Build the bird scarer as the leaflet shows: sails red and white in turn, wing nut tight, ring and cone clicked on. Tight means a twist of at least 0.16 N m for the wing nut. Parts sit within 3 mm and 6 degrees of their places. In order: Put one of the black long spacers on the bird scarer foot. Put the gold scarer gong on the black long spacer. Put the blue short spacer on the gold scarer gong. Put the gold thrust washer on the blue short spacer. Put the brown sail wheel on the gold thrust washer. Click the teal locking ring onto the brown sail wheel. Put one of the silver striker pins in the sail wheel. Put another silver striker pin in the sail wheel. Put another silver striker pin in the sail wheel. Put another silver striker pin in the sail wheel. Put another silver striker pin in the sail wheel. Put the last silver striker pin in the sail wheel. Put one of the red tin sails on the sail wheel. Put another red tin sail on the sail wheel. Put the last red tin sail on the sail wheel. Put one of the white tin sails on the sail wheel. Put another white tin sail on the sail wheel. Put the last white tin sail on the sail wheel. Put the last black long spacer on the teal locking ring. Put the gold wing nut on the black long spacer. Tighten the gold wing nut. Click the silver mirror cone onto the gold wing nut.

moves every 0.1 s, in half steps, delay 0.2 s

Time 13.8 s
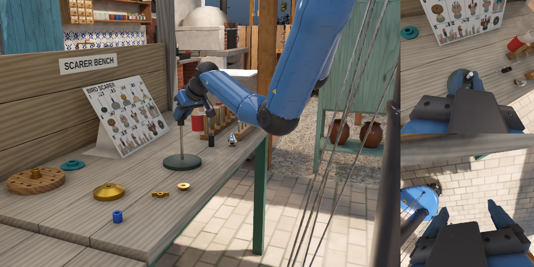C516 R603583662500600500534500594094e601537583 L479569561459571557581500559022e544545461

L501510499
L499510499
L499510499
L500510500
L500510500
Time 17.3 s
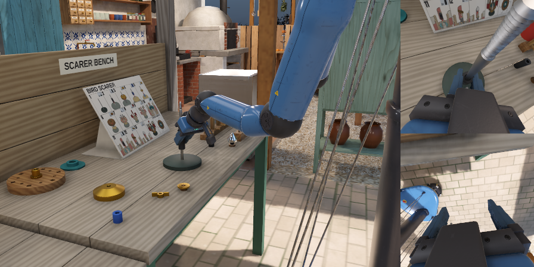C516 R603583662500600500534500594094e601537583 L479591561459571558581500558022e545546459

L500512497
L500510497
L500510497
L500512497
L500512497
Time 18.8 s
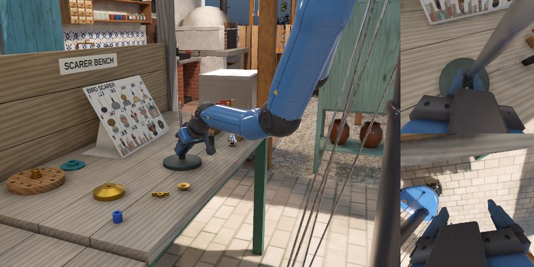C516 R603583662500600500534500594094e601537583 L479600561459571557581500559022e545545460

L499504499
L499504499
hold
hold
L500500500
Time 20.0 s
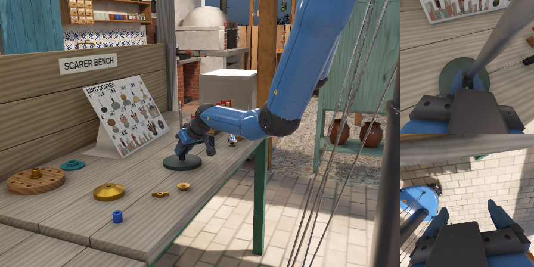C516 R603583661500600500534500594094e601537583 L479600561459571557581500559022e545545460

hold
hold
hold
L503498494500500500504
L510496485
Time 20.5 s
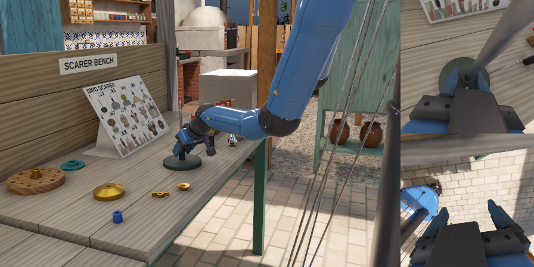C516 R603583661500600500534500594094e601537583 L479601561459571557581500559040e545545460

L519492474500500500511
L527486461
L526482446500500500515
L520482430
L503484424500496500516
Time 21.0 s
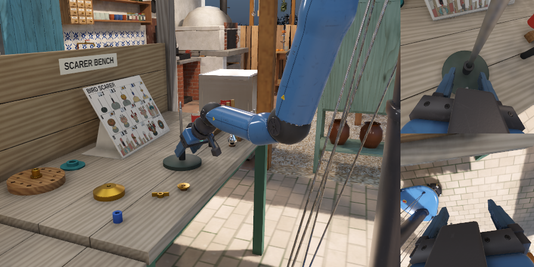C516 R603583662500600500534500594094e601537583 L484598552459571557581500559069e551549451

L477488426500490500500
L459492426500486500510
R499500501 L453496429500486500500
L449496430501486501500
L446498430500486500500
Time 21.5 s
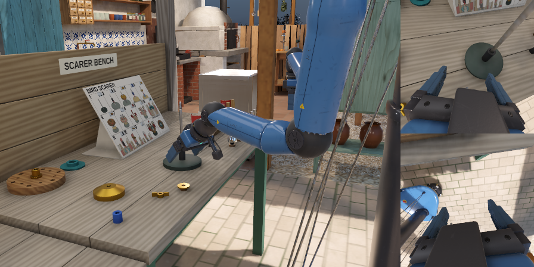C516 R603583661500600500534500594094e601537583 L479595531454571554576499565094e557551439

L446496433499486501500
L447496431499486501500
L447496431500486500500
L445498434500484500500
L443502438500484500500
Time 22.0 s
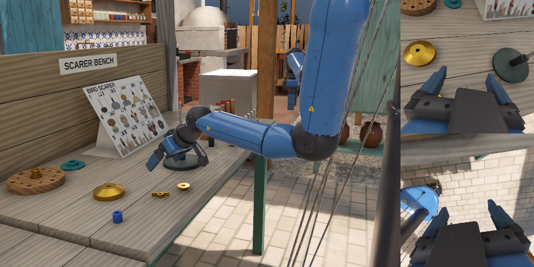C516 R603583662500600500534500594094e601537583 L464594511447571547566500575094e558551435

L440510444499486501500
L435522451499488501500
L431534461500490500500
L433536469500490500500
L447532478500492500500
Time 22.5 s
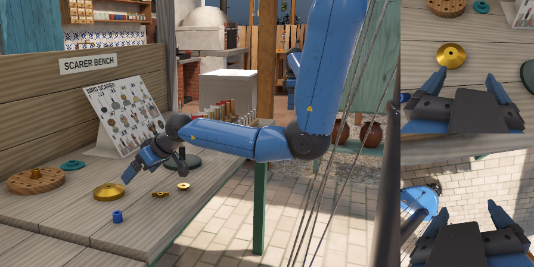C516 R603583662500600500534500594094e601537583 L447598497442571540557500582094e552551437

L464524484499494501500
L476514489499496501500
L486508494500496500500
hold
hold
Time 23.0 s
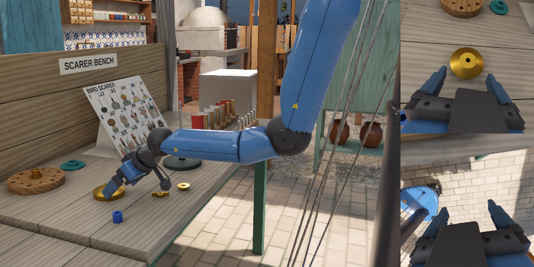C516 R603583662500600500534500594094e601537583 L437605492440571537552500585094e545549439

L500498500
hold
L499500501
L496504504
L491506505
L491506505
L493506504
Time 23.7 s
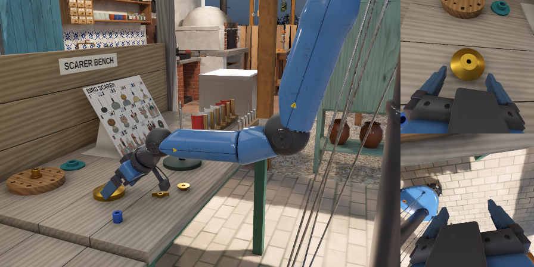C516 R603583662500600500534500594094e601537583 L436605493440571537552500585094e543549440

L493506504
L493506504
L494506505
L493506507
L491504505
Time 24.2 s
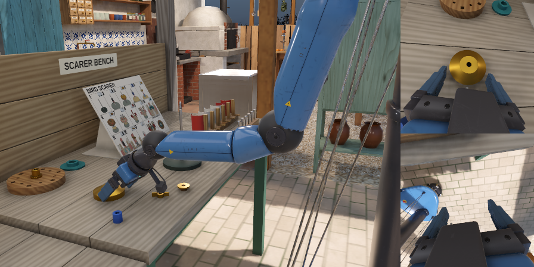C516 R603583662500600500534500594094e601537583 L434607494440571537552500585094e540548441

L490502504
L490502504
L491502505
L491502505
L491498505
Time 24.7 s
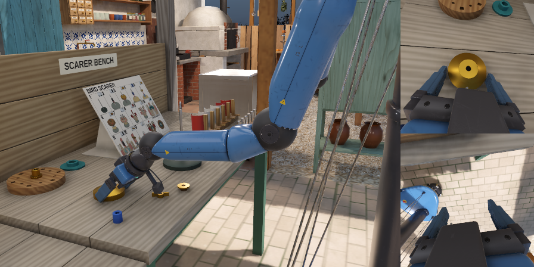C516 R603583662500600500534500594094e601537583 L431608496440571537552500585094e537547443

L491500505
L491500505
L491500505
L493500504
L493498504
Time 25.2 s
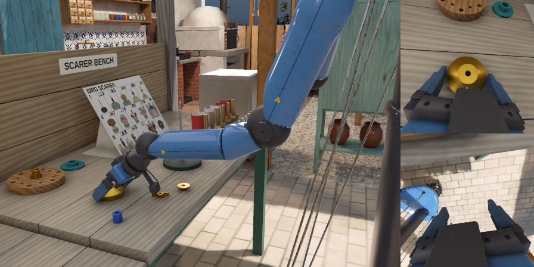C516 R603583662500600500534500594094e601537583 L428608497440571537552500585094e534546444

hold
L499500501
L499500501
hold
hold
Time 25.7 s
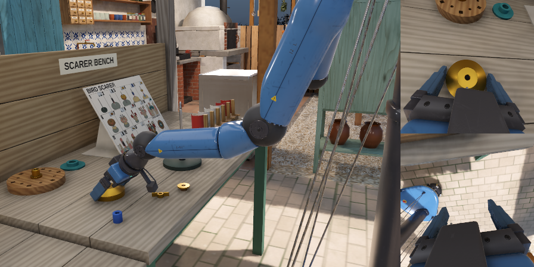C516 R603583662500600500534500594094e601537583 L427608498440571537552500585094e533546445

L500500500500500500484
hold
hold
hold
L500498500
L500488500
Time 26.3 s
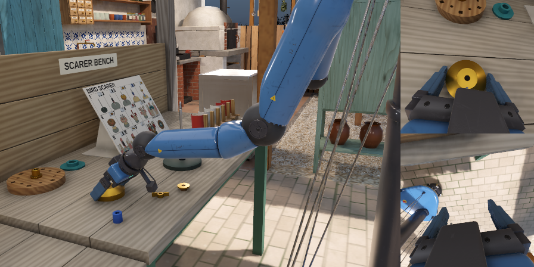C516 R603583662500600500534500594094e601537583 L427608498440571537552500585091e533545445

L501474499
L503460500
L504450502
L506438503
L507430505
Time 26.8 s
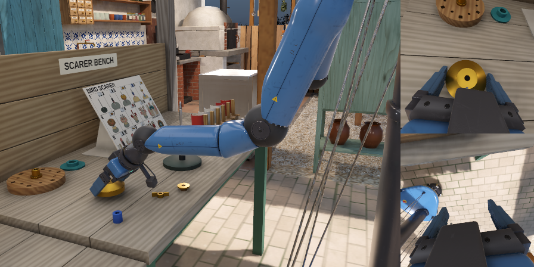C516 R603583662500600500534500594094e601537583 L427602498440571537552500585091e535546444

L511426512500502500500
L516428520
L522430529500506500500
L527434535500510500500
L532440541500510500500
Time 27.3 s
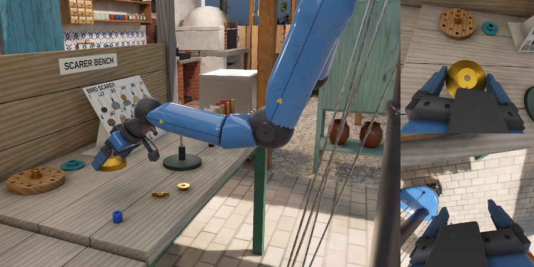C516 R603583662500600500534500594094e601537583 L431583502440571538553500585091e537547445

L537446542500510500500
L539446545500510500500
L536444545500510500500
L534444542500510500500
L534444542500510500500
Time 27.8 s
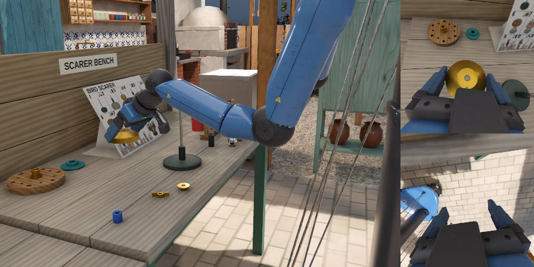C516 R603583662500600500534500594094e601537583 L440566514444571543561500579091e538547448

L534444542503510500500
L534446542501510499500
L537448542500510500500
L539452545500510500500
L542462548500510500500
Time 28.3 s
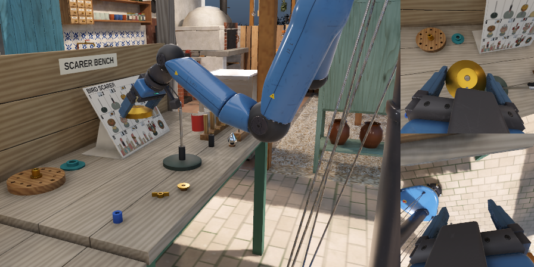C516 R603583662500600500534500594094e601537583 L449551526448571548568500573091e536545454

L545470551500510500500
L547480554500510500500
L547488557500510500500
L549494558500510500500
L553498557500510500500
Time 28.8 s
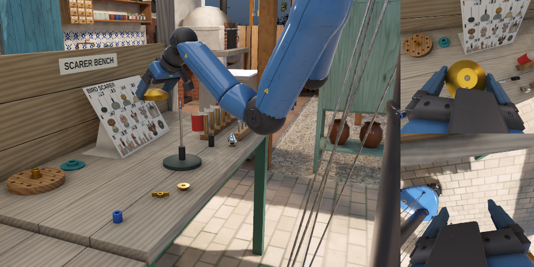C516 R603583662500600500534500594094e601537583 L462543540453571553575500566091e536543461

L554502556501512499500
L553506554503512500500
L544512544
L530520532500502500500
L518522519
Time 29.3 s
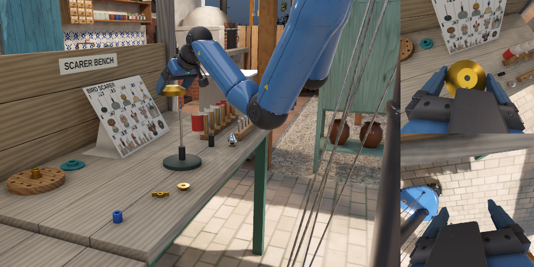C516 R603583662500600500534500594094e601537583 L476544557458571557581500559091e540542466

L510518510
L505508506
L503502500
hold
hold
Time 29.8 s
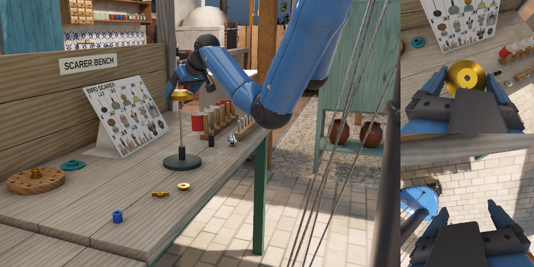C516 R603583662500600500534500594094e601537583 L479548561459571557581500558091e541542466

hold
L500502500
L499508501
L499510501
L499510499
L500510497
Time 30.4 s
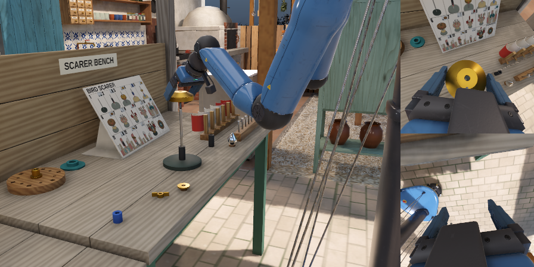C516 R603583662500600500534500594094e601537583 L479550561459571557581500558091e541542466

L501510499
L503510500
L500510500
L500510500
L500510500
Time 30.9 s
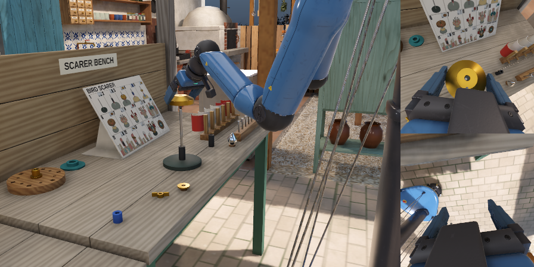C516 R603583662500600500534500594094e601537583 L479553561459571557581500559091e542543465

L501510499
L501510499
L501510499
L501510499
L501510499
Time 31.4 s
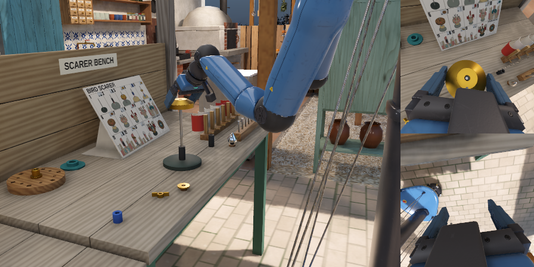C516 R603583662500600500534500594094e601537583 L479556561459571557581500559091e543543464

L500510500
L500512500
L499512499
L499510499
L500508500
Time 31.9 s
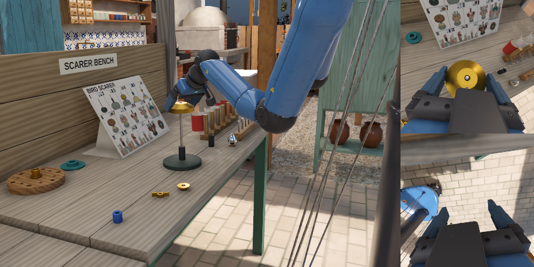C516 R603583662500600500534500594094e601537583 L479560561459571557581500559091e543544463

L501508499
L501510499
L500510500
L500508500
L500508500
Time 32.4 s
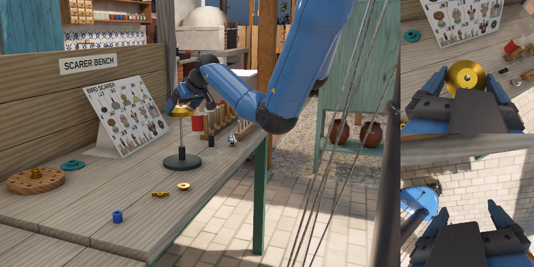C516 R603583662500600500534500594094e601537583 L479563561459571557581500558091e544544462

L501510499
L501510499
L501510499
L501510499
L500510497
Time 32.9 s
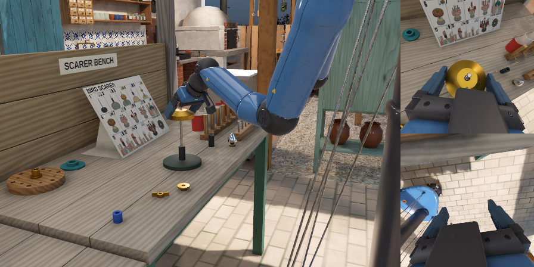C516 R603583662500600500534500594094e601537583 L479566561459571557581500559091e544545462

L500506497
hold
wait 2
L501504499
L501508499
L500510500
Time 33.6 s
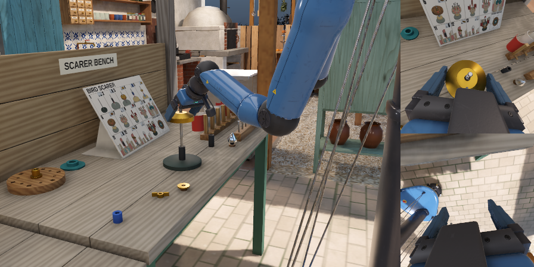C516 R603583662500600500534500594094e601537583 L479568561459571558581500558091e544545461

L500510500
L500508500
L501508499
L501508499
L500510500
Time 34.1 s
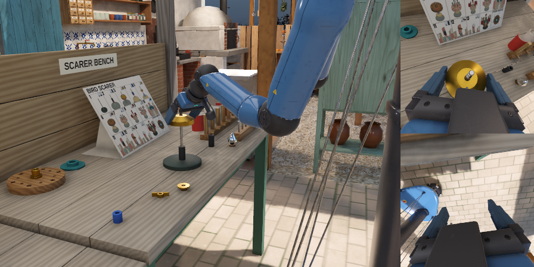C516 R603583662500600500534500594094e601537583 L479571561459571557581500559091e545545461

L500510500
L501510499
L500508497
L499508499
L500510500
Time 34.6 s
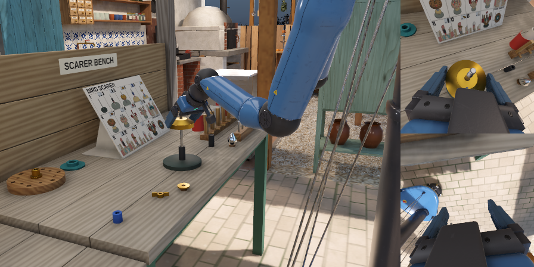C516 R603583662500600500534500594094e601537583 L479574561459571557581500559091e545545460

L500510500
L500510500
L500510500
L500510500
L500510500
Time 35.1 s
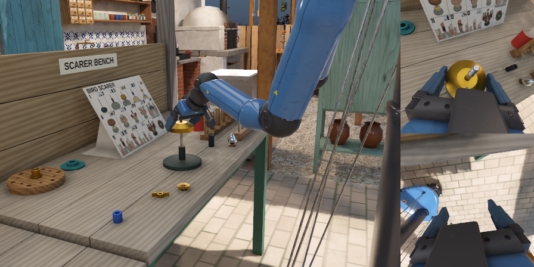C516 R603583662500600500534500594094e601537583 L479577561459571557581500558091e545545460

L500510500
L500508500
L500508500
L500510500
L500512500
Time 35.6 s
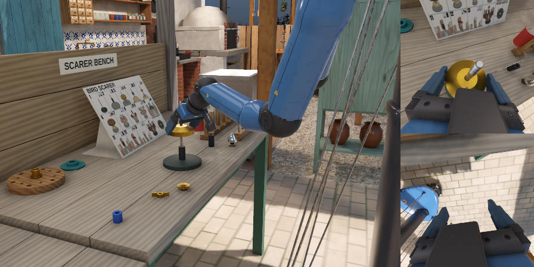C516 R603583662500600500534500594094e601537583 L479580561459571558581500558091e545545460

L500510500
L501508501
L503510500
L503510500
L503510500
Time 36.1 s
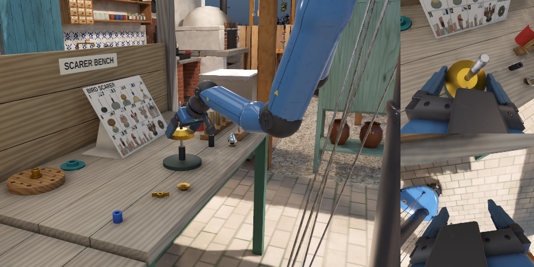C516 R603583662500600500534500594094e601537583 L479583561459571557581500559091e545545460

L501508501
L500510500
L501510499
L501510499
L500510500
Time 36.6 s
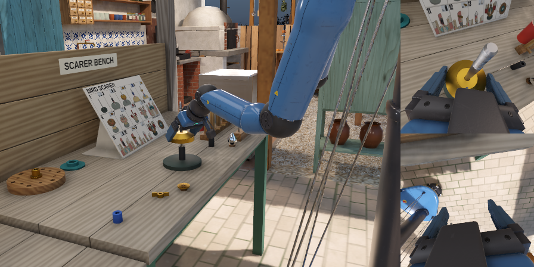C516 R603583662500600500534500594094e601537583 L479586561459571557581500558091e545546460

L500510500
L500508500
L500508497
L500510497
L500512500
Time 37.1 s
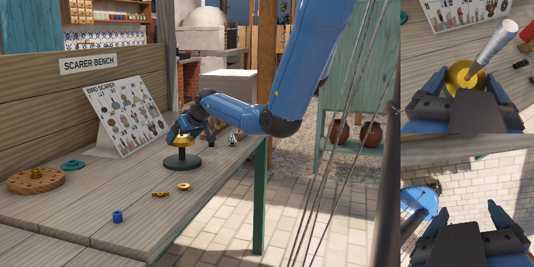C516 R603583662500600500534500594094e601537583 L479589561459571557581500558091e545546460

L500510500
L500510500
L500510500
L500510500
L500510497
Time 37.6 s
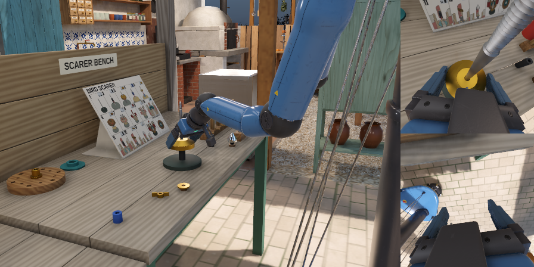C516 R603583662500600500534500594094e601537583 L479593561459571557581500558091e545545460

L499508499
L499508499
L499508499
L499508499
L499506499
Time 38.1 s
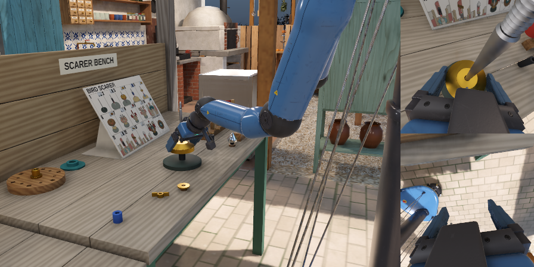C516 R603583662500600500534500594094e601537583 L479595561459571558581500558091e545545460

L499504499
L499504499
L499504499
L499498499
hold
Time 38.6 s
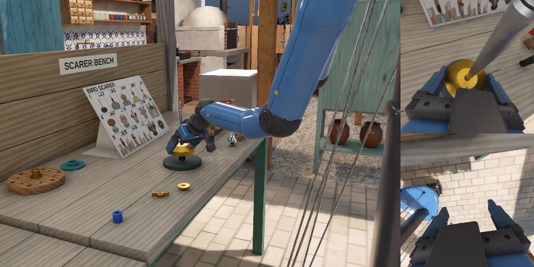C516 R603583662500600500534500594094e601537583 L479597561459571558581500558091e545545460

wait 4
L499498499500500500514
hold
L502496493
L510492485
L521490472
